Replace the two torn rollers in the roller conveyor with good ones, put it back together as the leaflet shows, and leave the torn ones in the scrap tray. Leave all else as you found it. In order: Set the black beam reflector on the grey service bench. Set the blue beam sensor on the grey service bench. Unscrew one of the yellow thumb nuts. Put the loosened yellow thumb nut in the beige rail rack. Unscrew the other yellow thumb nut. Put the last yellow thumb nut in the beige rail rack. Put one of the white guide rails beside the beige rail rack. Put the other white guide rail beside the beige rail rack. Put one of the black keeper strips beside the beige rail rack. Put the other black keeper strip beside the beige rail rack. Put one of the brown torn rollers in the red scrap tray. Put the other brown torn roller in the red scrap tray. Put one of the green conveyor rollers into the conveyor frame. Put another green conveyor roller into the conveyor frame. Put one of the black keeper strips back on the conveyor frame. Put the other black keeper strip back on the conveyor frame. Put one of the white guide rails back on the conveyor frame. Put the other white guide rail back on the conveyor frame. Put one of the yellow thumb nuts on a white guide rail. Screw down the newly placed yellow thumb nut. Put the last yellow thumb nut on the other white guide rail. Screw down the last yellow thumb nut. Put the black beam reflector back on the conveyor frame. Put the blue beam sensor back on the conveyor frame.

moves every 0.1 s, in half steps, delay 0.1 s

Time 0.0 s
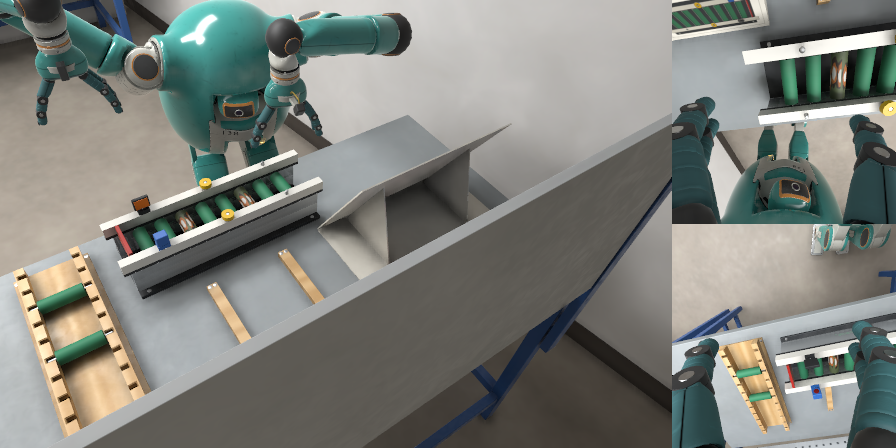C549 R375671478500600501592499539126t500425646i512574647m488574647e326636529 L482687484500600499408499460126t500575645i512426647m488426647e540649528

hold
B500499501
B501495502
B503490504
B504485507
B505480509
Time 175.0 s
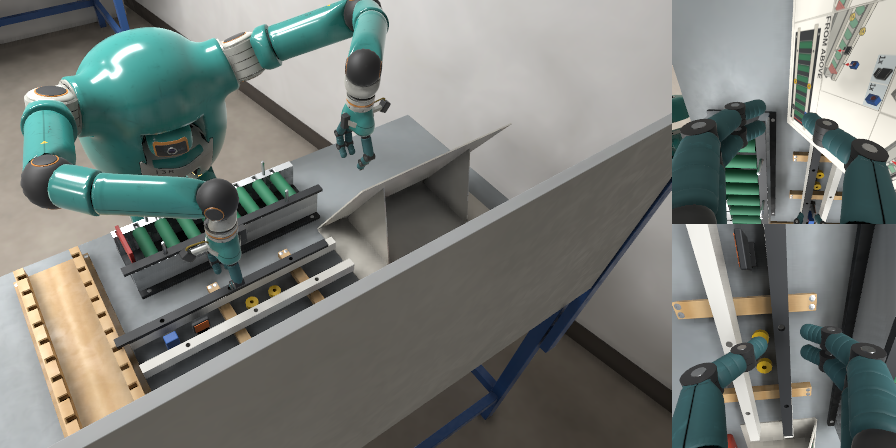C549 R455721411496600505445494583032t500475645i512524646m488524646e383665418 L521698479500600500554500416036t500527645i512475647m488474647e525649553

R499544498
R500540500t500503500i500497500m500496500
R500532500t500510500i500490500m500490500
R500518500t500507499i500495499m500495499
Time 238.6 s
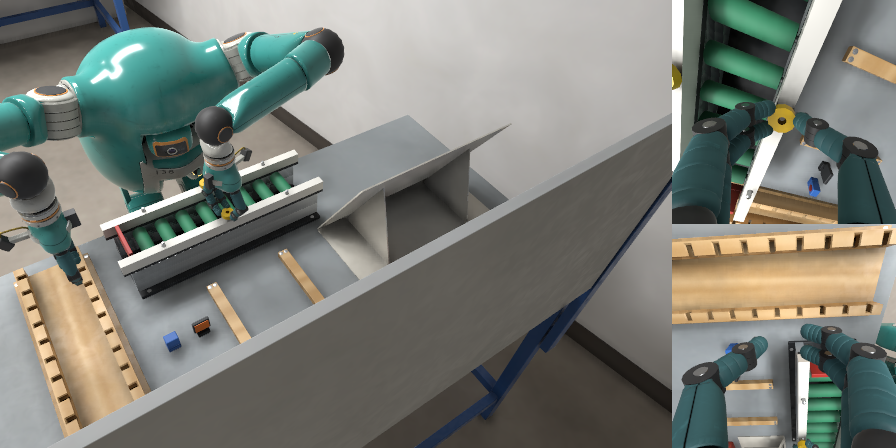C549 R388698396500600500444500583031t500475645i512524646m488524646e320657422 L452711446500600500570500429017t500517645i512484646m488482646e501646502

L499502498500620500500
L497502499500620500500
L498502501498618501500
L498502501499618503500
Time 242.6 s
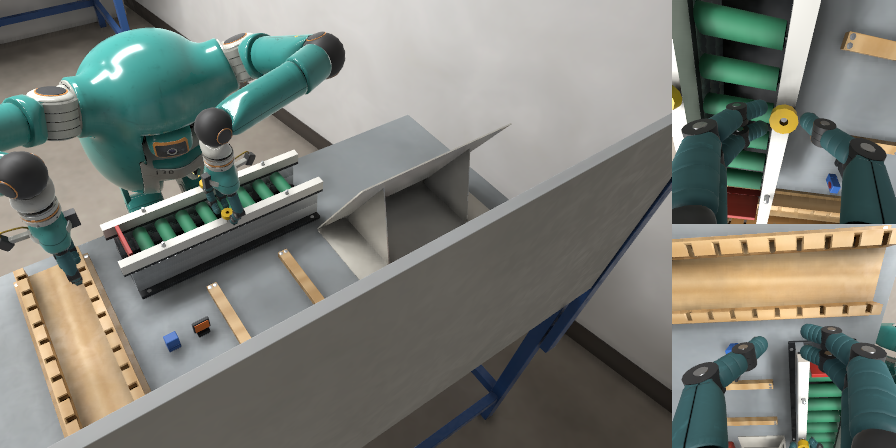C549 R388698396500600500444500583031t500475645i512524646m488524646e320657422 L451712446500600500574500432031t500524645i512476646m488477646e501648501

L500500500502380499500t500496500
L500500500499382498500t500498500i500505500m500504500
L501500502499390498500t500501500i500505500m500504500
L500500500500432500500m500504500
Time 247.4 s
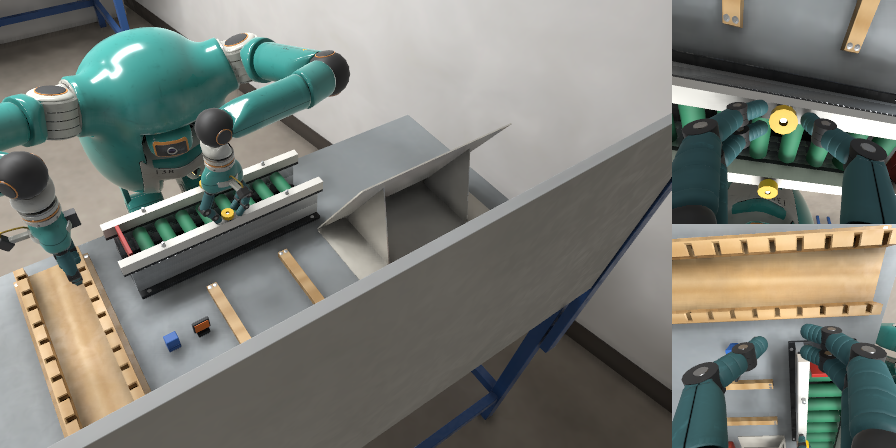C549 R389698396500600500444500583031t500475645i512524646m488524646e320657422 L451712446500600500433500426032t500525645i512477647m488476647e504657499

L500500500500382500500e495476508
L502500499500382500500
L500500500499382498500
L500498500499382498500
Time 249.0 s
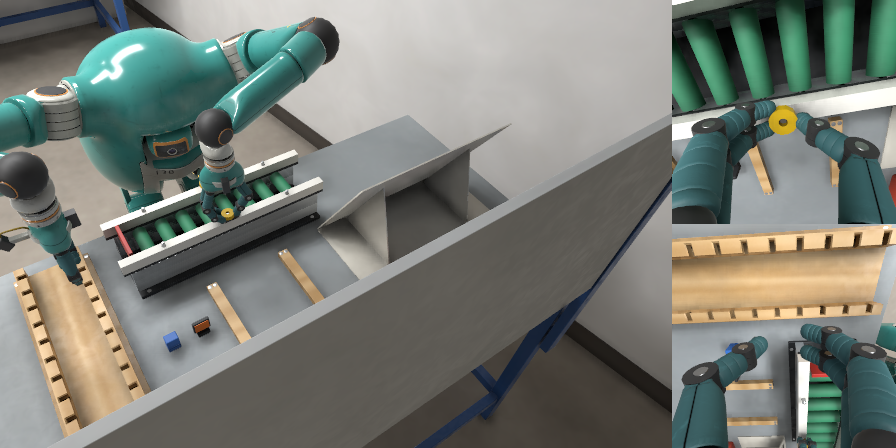C549 R389698396500600500444500583031t500475645i512524646m488524646e320657422 L451712446500600500595500532017t500519645i512484646m488485646e498641503

L500498500501594502500t500485494
L500498500501614502500i500512496m500512496
L500498500498618501500t500484494
L498498501498620501500t500482493i500514495m500514495e511522494
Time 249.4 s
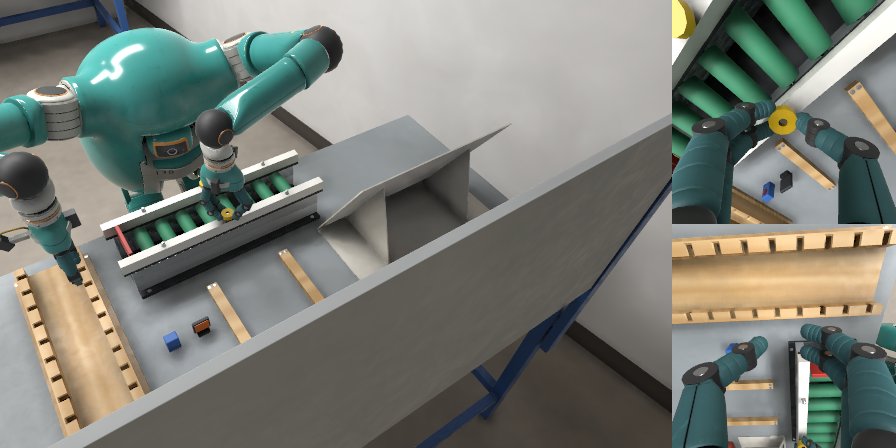C549 R389698396500600500444500583031t500475645i512524646m488524646e320657422 L451712446500600500594500466017t500518645i512484646m488485646e500644502

L498498501500620500500t500481492i500515494m500515494
L500498500500618500500
L500498500501618502500
L500498500501618502500e508518497
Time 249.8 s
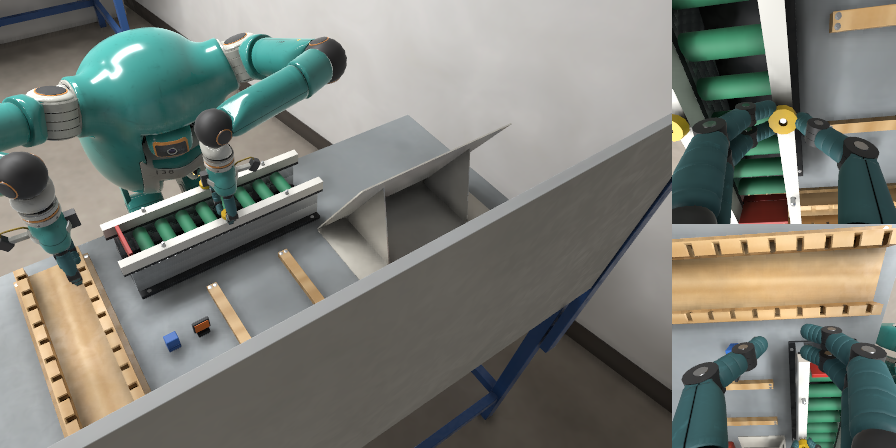C549 R388698396500600500444500583031t500475645i512524646m488524646e320657422 L451712446500600500532500405016t500518645i512485646m488485646e502650501

L501498502500618500500
L501498502498618501500
L500498500501620502500
L500498500500620500500e504520494
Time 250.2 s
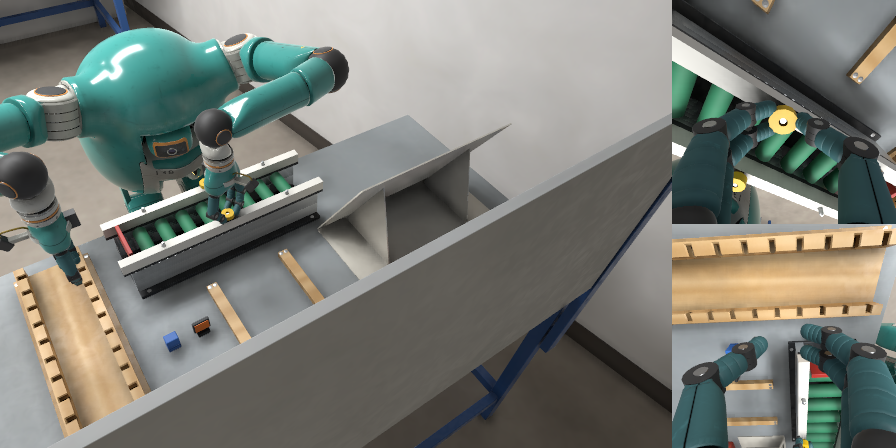C549 R388698396500600500444500583031t500475645i512524646m488524646e320657422 L451712446500600500446500416016t500518645i512485646m488485646e504655499

L500498500500618500500
L500498500501618502500
L502498499501618502500e506518498
L502498499499618503500
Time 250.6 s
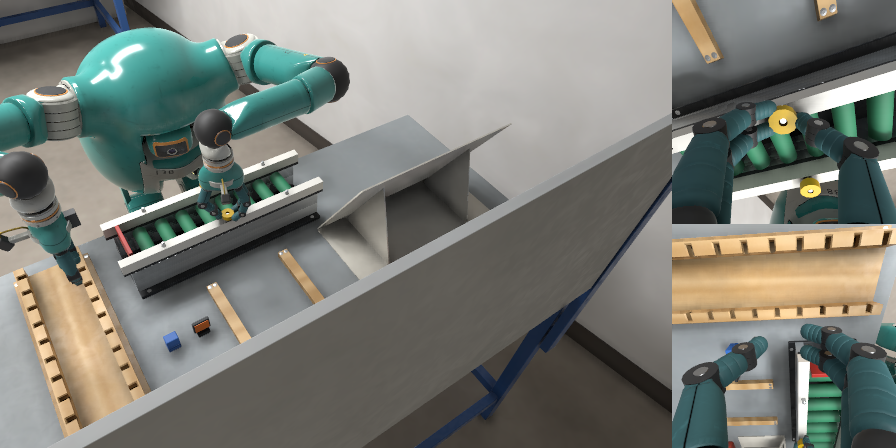C549 R388698396500600500444500583031t500475645i512524646m488524646e320657422 L451712446500600501401500490016t500518645i512485646m488485646e504660498

L500498500498620501500
L500498500500618500500e500510496
L500498500501618502500
L499498498501620502500
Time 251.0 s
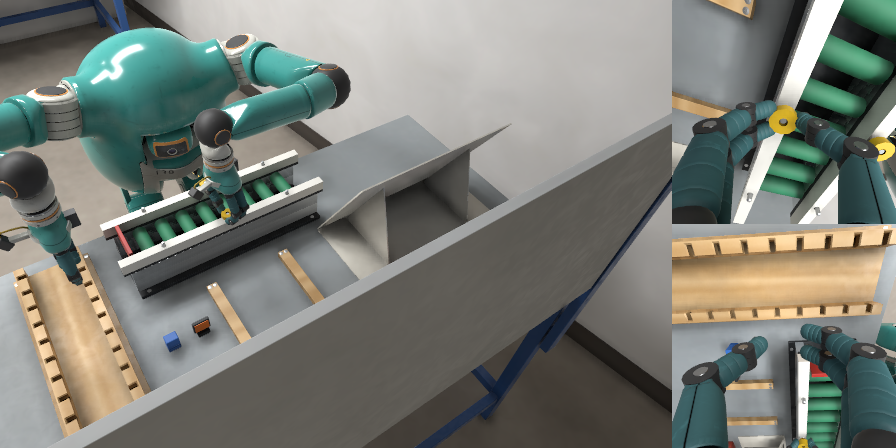C549 R389698396501600500444501583031t500475645i512524646m488524646e320657422 L451712446500600500430500571016t500518645i512485646m488485646e505663497

L499498498499620503500t500485494i500511496m500511496
L499498498498618501500t500495498i500504499m500504499
L499498498500610500500t500501500i500499500m500499500e499510496
L500498500500570500500t500502500i500498500m500498500
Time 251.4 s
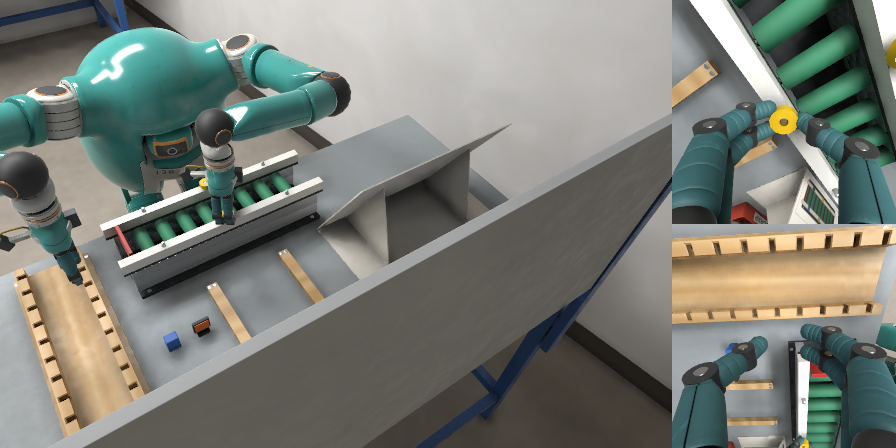C549 R389698396500600500444500583031t500475645i512524646m488524646e320657422 L451712446500600500521500598019t500520645i512484646m488485646e505668496

L500498500500516500500t500502500i500497500m500496500
L500500500500456500500t500503500i500496500m500496500
L498500501500410500500t500504500i500494500m500493500
L498500501502390499500m500495500e500482504
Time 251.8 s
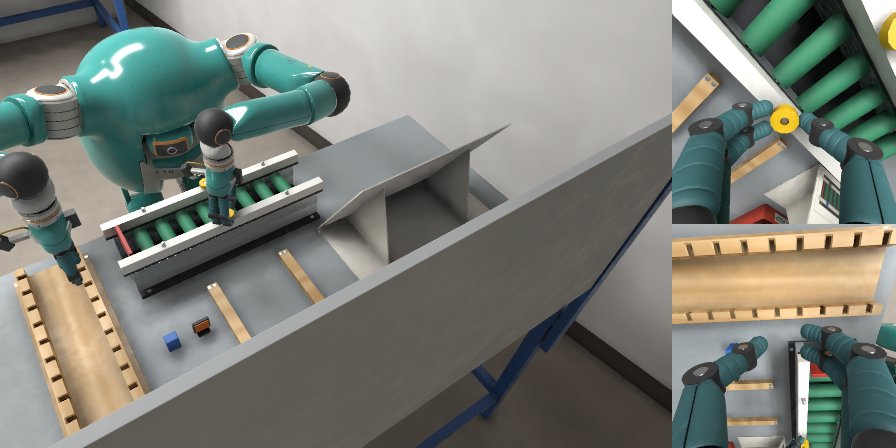C549 R389698396500600500444500583031t500475645i512524646m488524646e320657422 L451712446500600500507500600026t500523645i512481646m488481646e505668496

L500500500502386499500t500501500
L502500499499384498500
L500500500499384498500
L500500500500386500500e500480506
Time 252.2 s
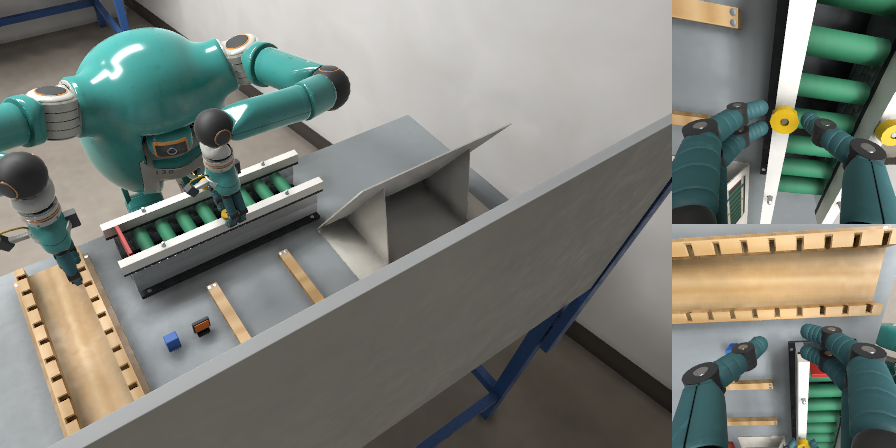C549 R388698396500600500444500583031t500475645i512524646m488524646e320657422 L451712446500600500429500570032t500525645i512477646m488477646e505664497

L500500500500386500500
L500500500499386498500
L500502500500386500500
L500500500500386500500e499478509
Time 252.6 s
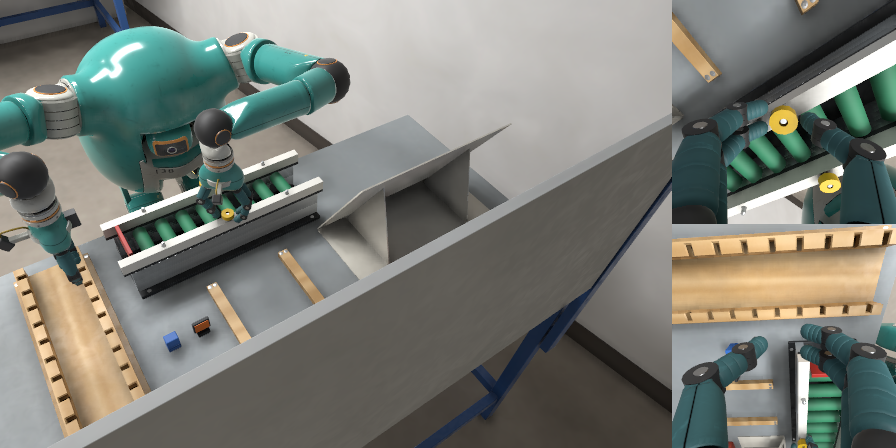C549 R389698396500600500444500583031t500475645i512524646m488524646e320656422 L451712446500600500400500491032t500525645i512477646m488477646e505661498

L500498500502386499500
L501498502501386497500
L500498500499386498500
L500500500500386500500
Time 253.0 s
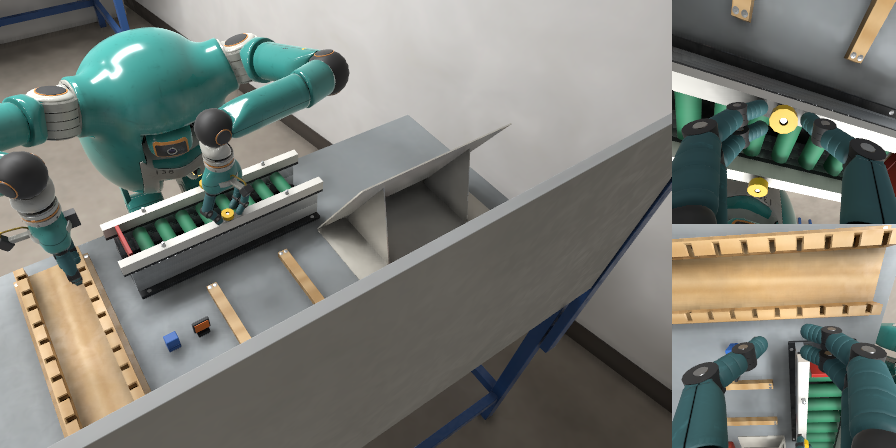C549 R388698396500600500444500583031t500475645i512524646m488524646e320657422 L451712446500600500451500413032t500525645i512477646m488477646e504655499

L500500500500386500500e494476507
L500500500501386497500
L500500500501386497500
L500502500500386500500
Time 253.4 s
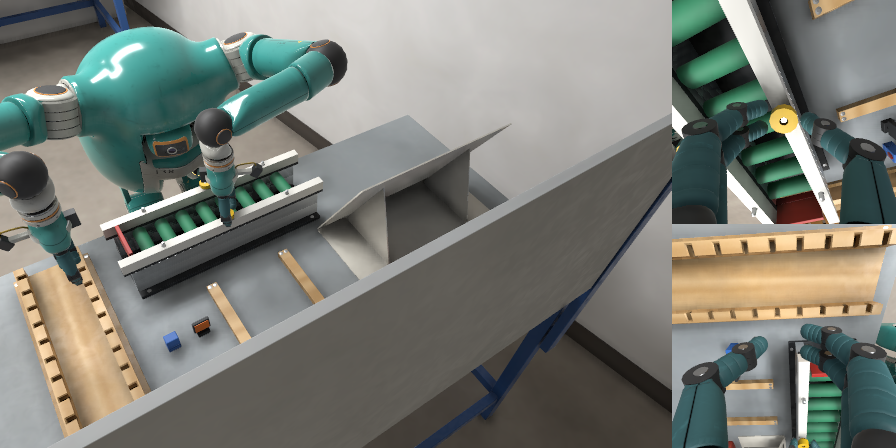C549 R388698396500600500444500583031t500475645i512524646m488524646e320657422 L451712446500600500525500403032t500525645i512477646m488477646e503651500

L500500500500386500500e491472510
L500498500499386498500
L500498500499386498500t500496500i500503500m500503500
L500500500500386500500t500495500i500504500m500504500
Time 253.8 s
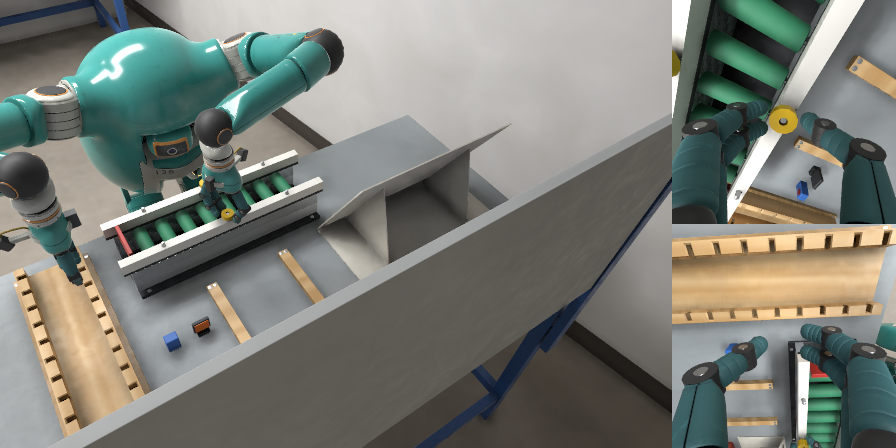C549 R388698396500600500444500583031t500475645i512524646m488524646e320657422 L451712446500600500590500456031t500525645i512477646m488477646e500646502

L500500500500386500500t500495500i500504500m500504500
L500500500502386499500t500495500i500504500m500504500
L500500500502394499500t500500499i500504500m500504500
L500500500500434500500t500499499i500499500m500499500
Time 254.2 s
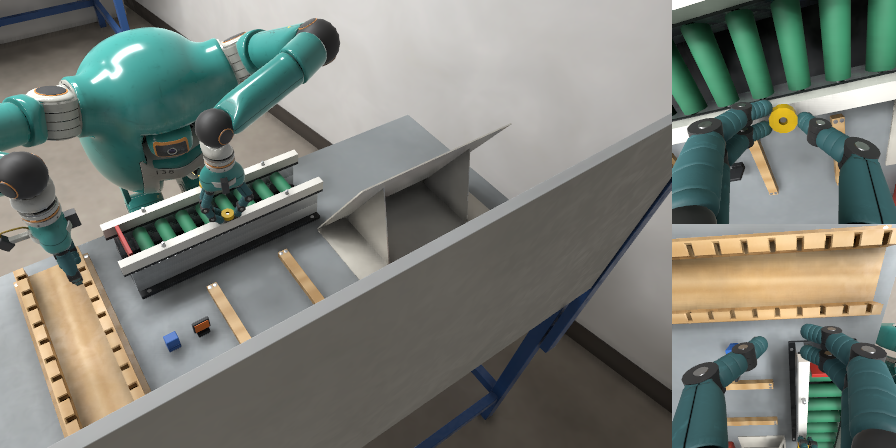C549 R389698396500600500444500583031t500475645i512524646m488524646e320657422 L451712446500600501588500548022t500520646i512482646m488482646e497640503

L500500500500476500500t500491497i500504499m500504499
L500500500500496500500t500483494i500510496m500510496
Lt500487495i500508497m500508497
L497498499500510500500t500486494i500510496m500508497
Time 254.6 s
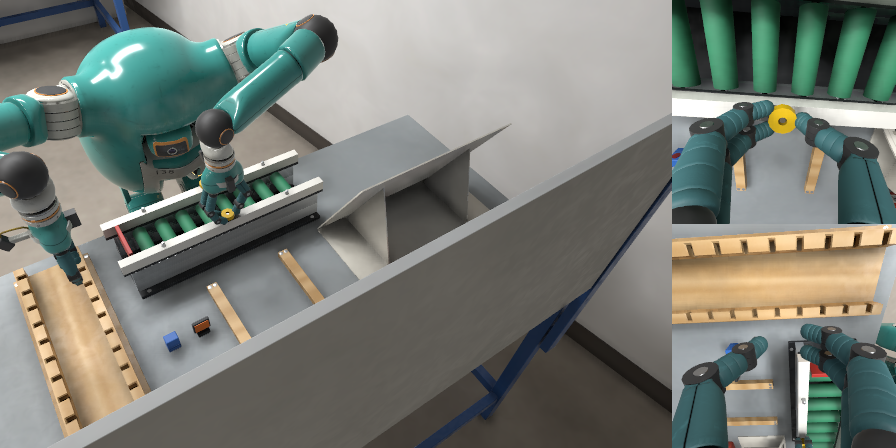C549 R389698396500600500444500583031t500475645i512524646m488524646e320657422 L451712446500600500582500557018t500518645i512483646m488484645e497639503

L497498499500550500500t500485494i500511496m500509497e504506499
L497500499498594501500t500483492i500513495m500511496
L497498499499616503500t500481492i500514495m500512496
L498498501501620502500
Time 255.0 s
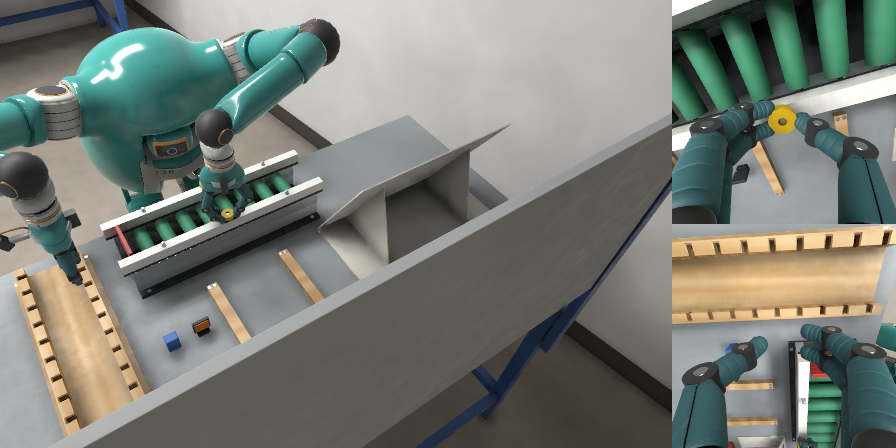C549 R389698396500600500444500583031t500475645i512524646m488524646e320657422 L451712446500600500599500514017t500518645i512483645m488484645e498641503

L498498501500622500500e511522494
L498498501498622501500m500512495
L498498501501620502500
L499498503501620502500
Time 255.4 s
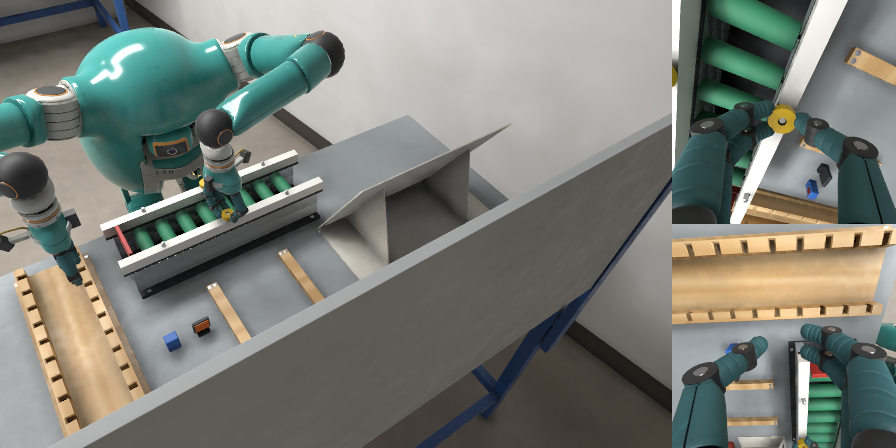C549 R388698396500600500444500583031t500475645i512524646m488524646e320657422 L451712446500600500572500431017t500517645i512483646m488484646e501647501

L499498503500620500500e509522495
L499498503500620500500
L499498503501620502500
L501498502501620502500e508520497
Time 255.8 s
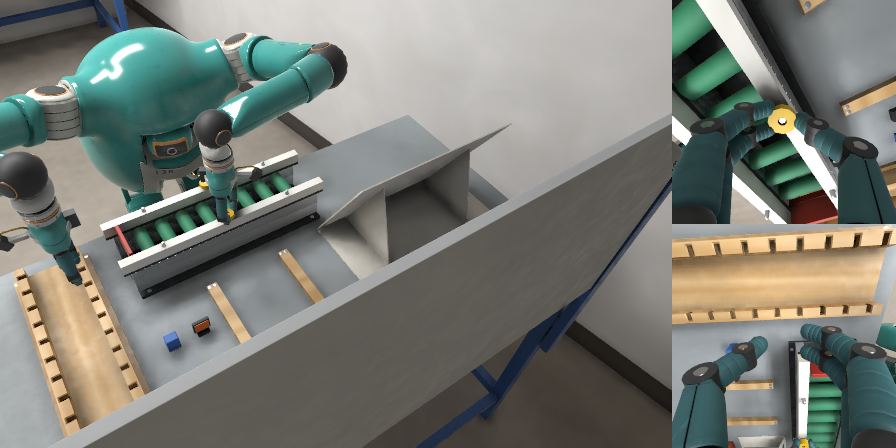C549 R388698396501600500444500583031t500475645i512524646m488524646e320657422 L451712446500600500491500400017t500517645i512483646m488485645e503653500

L501498502498620501500
L501498502498620501500
L503498501500620500500
L503498501500618500500e502516495
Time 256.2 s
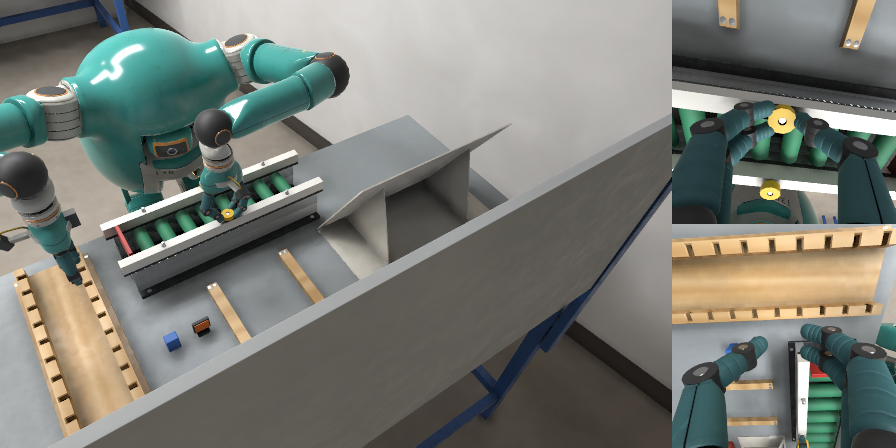C549 R388698396500600500444500583031t500475645i512524646m488524646e320657422 L451712446500600500416500446017t500517645i512483646m488485645e504658498

L503498501501618502500
L502498499501618502500
L502498499500618500500e503516497
L502498499498618501500
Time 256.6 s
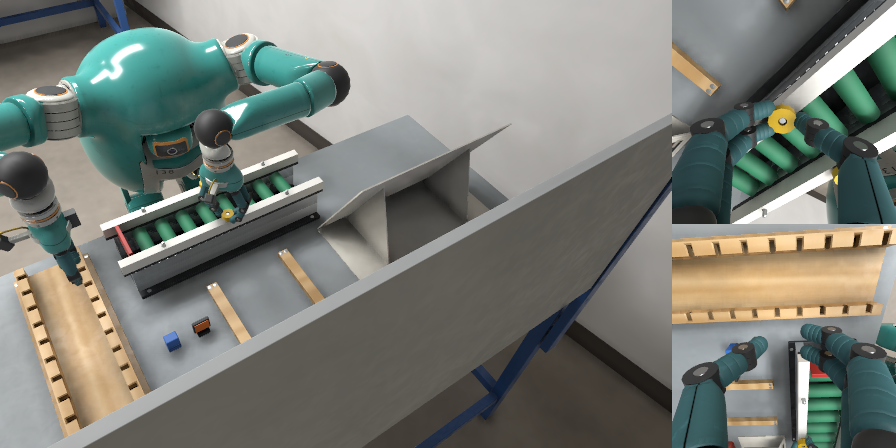C549 R388698396500600500444500583031t500475645i512524646m488524646e320657422 L451712446500600500405500532017t500518645i512483646m488485645e505662497

L501498497499620503500
L501498497501620502500e500516496
L501498497500618500500
L499498498498618501500t500485494i500510497m500509497
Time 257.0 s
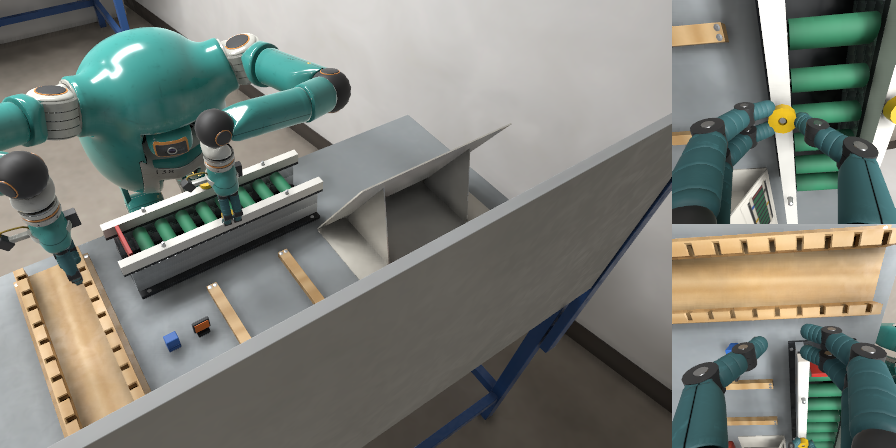C549 R389698396501600500444501583031t500475645i512524646m488524646e320657422 L451712446500600500477500597017t500518645i512484646m488485645e505667496

L499498498499618503500t500495498i500503499m500503499
L499498496501610502500t500501500i500499500m500499500e499508496
L497498497500570500500t500502500i500498500m500498500
L497498499500516500500t500502500i500497500m500496500
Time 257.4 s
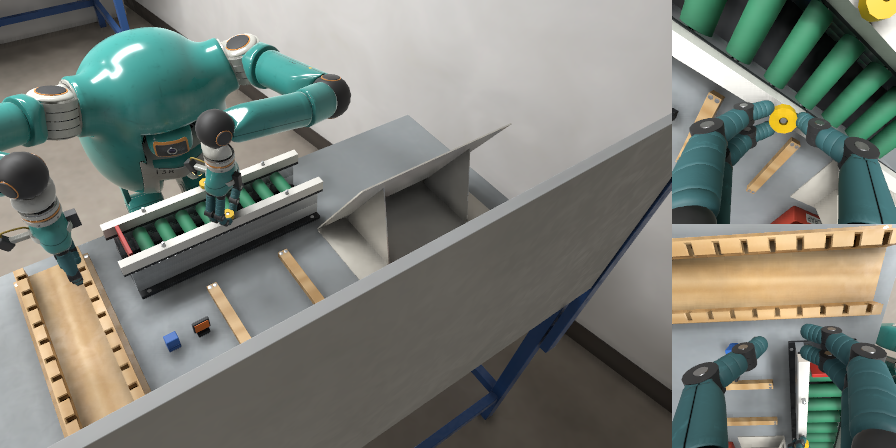C549 R389698396500600500444500583031t500475645i512524646m488524646e320657422 L451712446500600500545500589020t500520645i512482646m488484646e505669496

L500500500500454500500t500503500i500496500m500496500
L500500500499406498500t500502499m500497500
L500500500499386498500
L500500500500382500500
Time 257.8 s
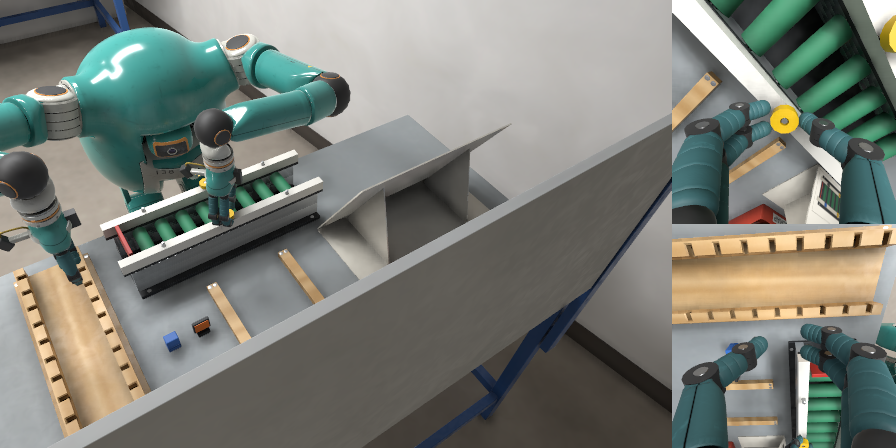C549 R389698396500600500444500583031t500475645i512524646m488524646e320657422 L451712446500600500504500600027t500523645i512479646m488480646e505668496

L500500500500382500500m500499500e500478506
L500500500500382500500t500501500i500499500m500498500
L501500502502380499500t500501501i500498501m500497501
L500500500502382499500t500501501
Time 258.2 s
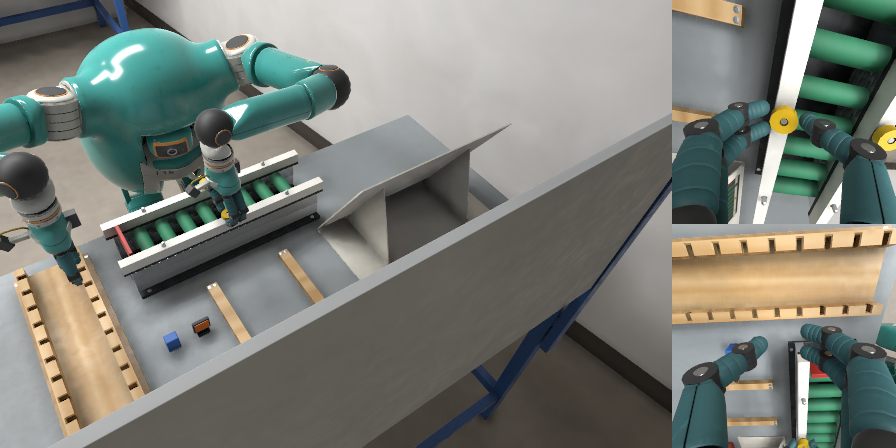C549 R388698396500600500444500583031t500475645i512524646m488524646e320658422 L451712446500600500425500566029t500524645i512478646m488478646e505664497

L500500500499382498500
L500500500499382498500i500499500
L500498500500382500500e499476509
L502500499500382500500
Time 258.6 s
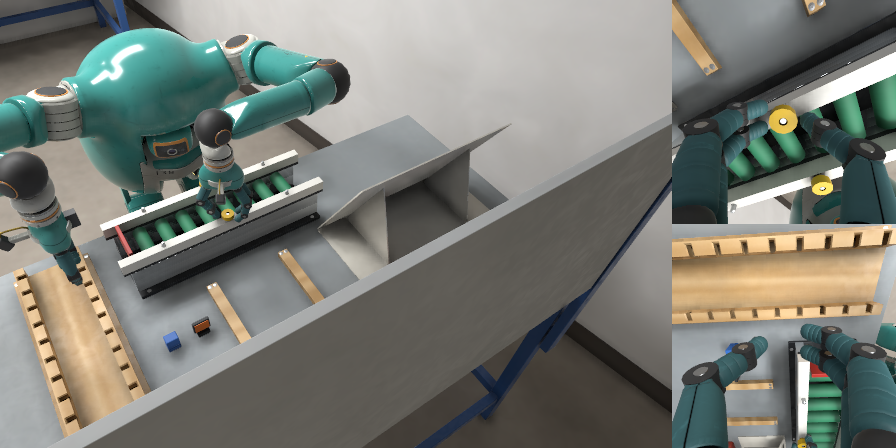C549 R388698396500600500444500583031t500475645i512524646m488524646e320657422 L451712446500600500402500482031t500525645i512476647m488477647e505661498

L500500500501380497500
L500500500501382497500
L500498500499382498500e494476507
L501500502500382500500
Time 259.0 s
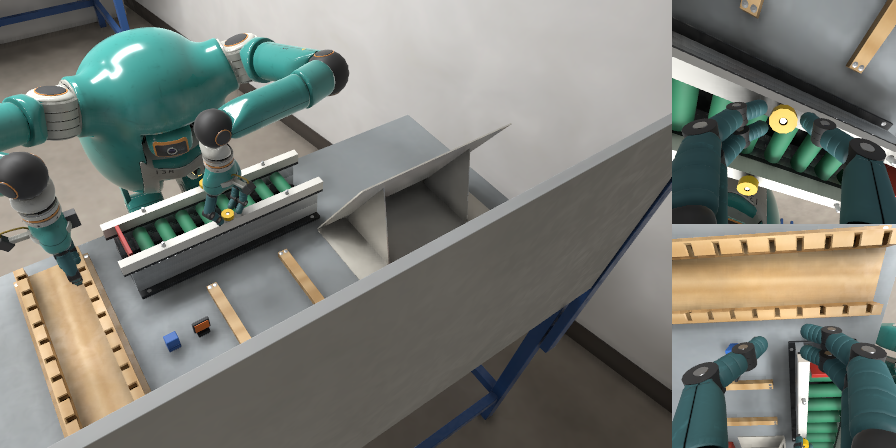C549 R388698396500600500444500583031t500475645i512524646m488524646e320657422 L451712446500600500453500412032t500525645i512476647m488477647e504656499

L500500500500382500500
L500500500500382500500
L500500500499382498500e489472506
L500500500501382497500
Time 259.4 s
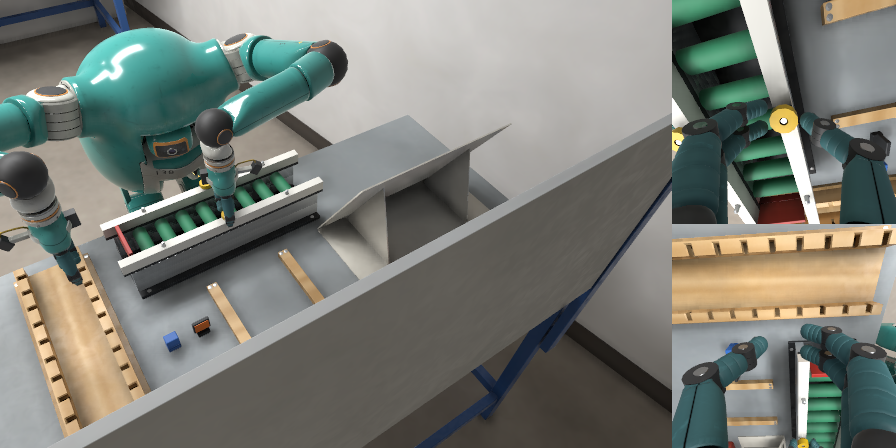C549 R389698396500600500444500583031t500475645i512524646m488524646e320657422 L451712446500600500549500413032t500525645i512476647m488477647e502650501

L500498500502382499500
L500500500500382500500t500496500i500504500m500504500
L500500500499380498500t500495500i500505500m500505500e486470507
L500500500499380498500t500495500i500505500m500505500
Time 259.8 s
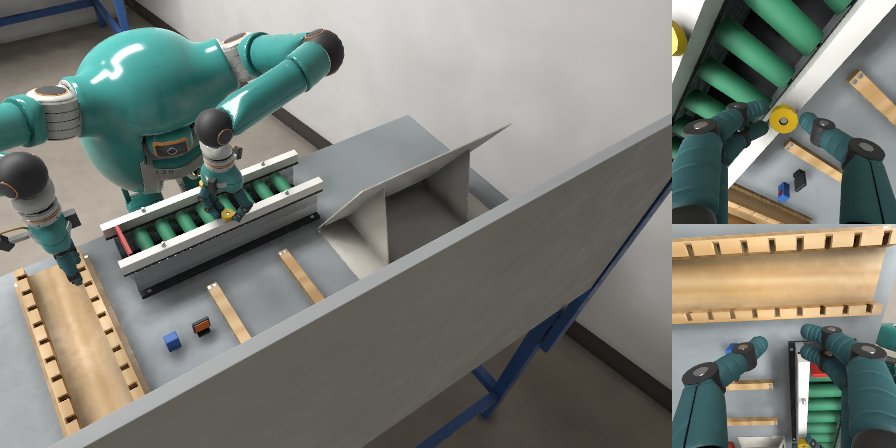C549 R389698396500600500444500583031t500475645i512524646m488524646e320657422 L451712446500600500596500474028t500523645i512478647m488478647e501646502

L500500500500382500500t500498500i500505500m500505500
L500500500500390500500t500498499i500501499m500501499
L500500500500432500500t500490496i500506497m500506497
L500498500500476500500t500483493i500512495m500512495
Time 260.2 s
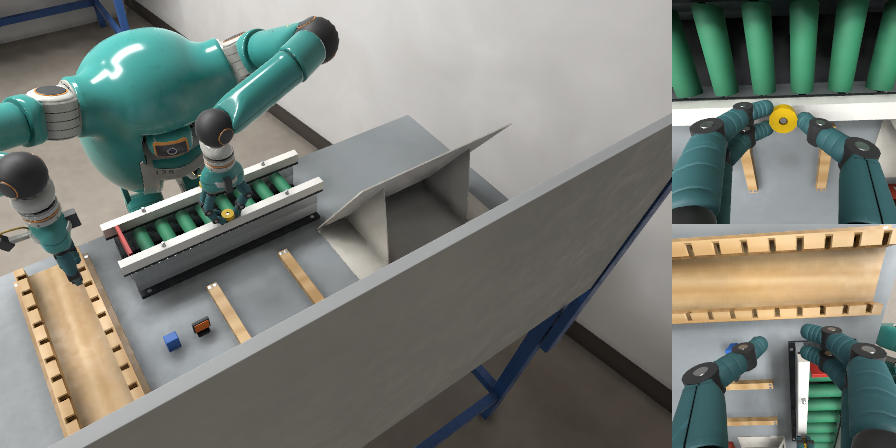C549 R389698396500600500444500583031t500475645i512524646m488524646e320657422 L451712446500600500585500553021t500520645i512482646m488483646e497640503

Lt500482493i500513496m500512496
Lt500487495i500510497m500508498
Lt500487495
Lm500508497
L498500501500528500500
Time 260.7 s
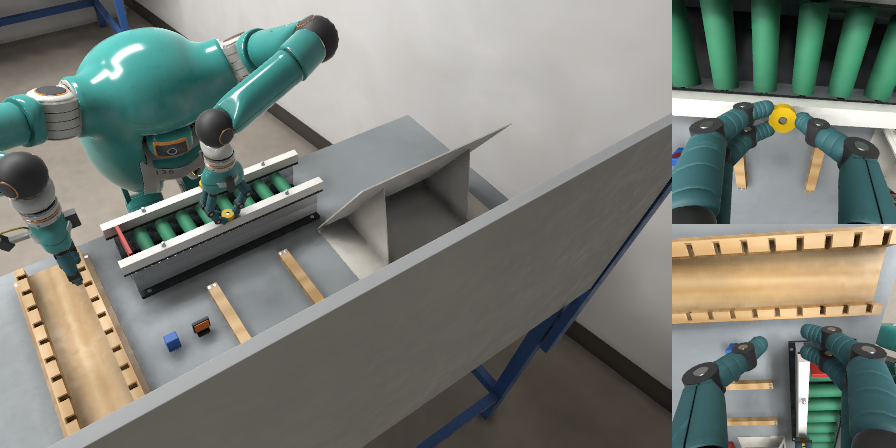C549 R389698396500600500444500583031t500475645i512524646m488524646e320657422 L451712446500600500582500557018t500518645i512482646m488484646e497640503

L498500501500574500500
L498498501500606500500t500486494i500511496m500509497e511520494
L498498501501618502500t500484493i500513495m500510496
L498498501501620502500t500482492i500514495m500512496
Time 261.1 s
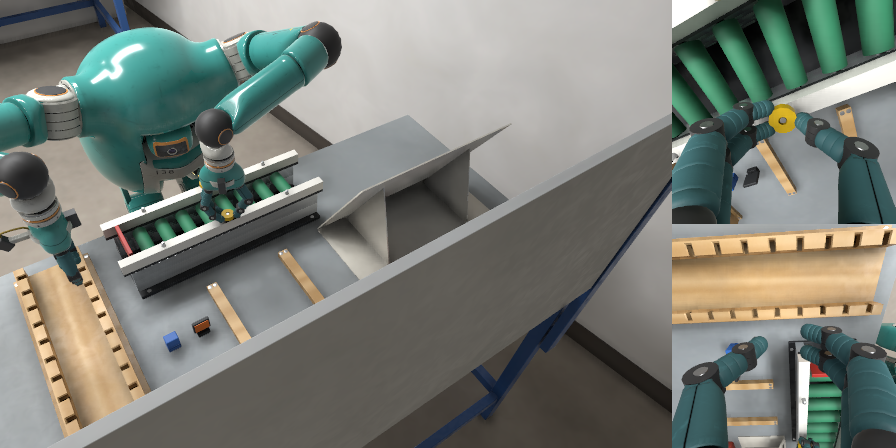C549 R389698396500600500444500583031t500475645i512524646m488524646e320657422 L451712446500600500600500502018t500519645i512483646m488485645e499643503

L498498501500620500500t500481491i500515494m500512495
L499498503500620500500t500480491m500513495e509520495
L499498503501618502500
L499498503501618502500
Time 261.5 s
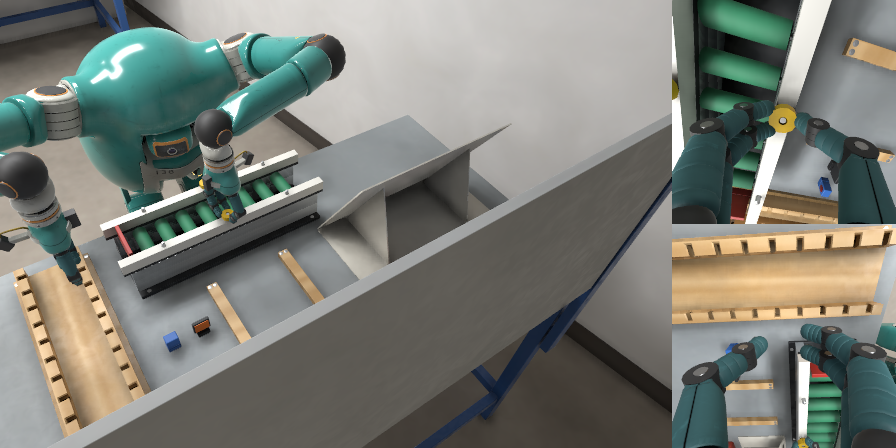C549 R388698396500600500444500583031t500475645i512524646m488524646e320657422 L451712446500600500563500423017t500518645i512483646m488485645e501648501

L501498502498620501500
L501498502498620501500e507520495
L501498502500618500500
L501498502500618500500
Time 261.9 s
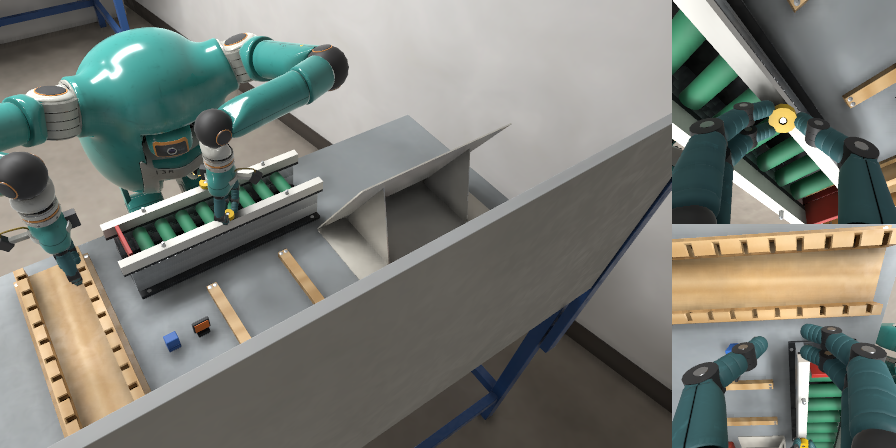C549 R388698396500600500444500583031t500475645i512524646m488524646e320657422 L451712446500600500468500405017t500518645i512483646m488485645e504655499

L503498501500618500500e505518496
L503498501501618502500
L502498499501618502500
L502498499498618501500e503514497
